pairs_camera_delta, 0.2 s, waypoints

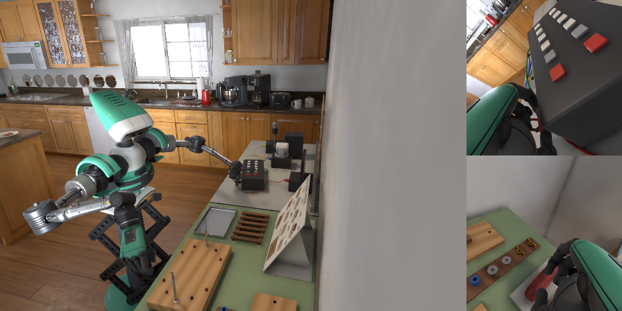R -236 330 859, 37 84 39, 11 38 -92, 11, tips 17 28 106, 17 66 108, 6 44 74, -10 40 66, -22 40 59. L 22 178 1835, -4 86 51, -2 51 -86, 6, tips 18 -32 106, 20 -62 109, 6 -45 62, -10 -43 56, -22 -42 51. Base. Camera 899, -3 -92 -38

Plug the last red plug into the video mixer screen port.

R: position x=+1 y=+1 z=+0 rotation rx=+0.0 ry=+0.0 rz=+0.1 grip=-1 thumb thumb_x=+0 thumb_y=+0 thumb_z=+0 index index_x=+0 index_y=+0 index_z=+0 middle middle_x=+0 middle_y=+0 middle_z=+0 ring ring_x=+0 ring_y=+0 ring_z=+0 little little_x=+0 little_y=+0 little_z=-1 | L: position x=+6 y=-1 z=-2 rotation rx=+1.4 ry=-0.7 rz=-0.5 grip=-6 thumb thumb_x=+2 thumb_y=-13 thumb_z=-6 index index_x=+1 index_y=+18 index_z=-11 middle middle_x=+0 middle_y=+0 middle_z=+0 ring ring_x=+0 ring_y=+0 ring_z=+0 little little_x=+0 little_y=+0 little_z=+0 | base forward=+0 left=+0 turn_left=+0.0
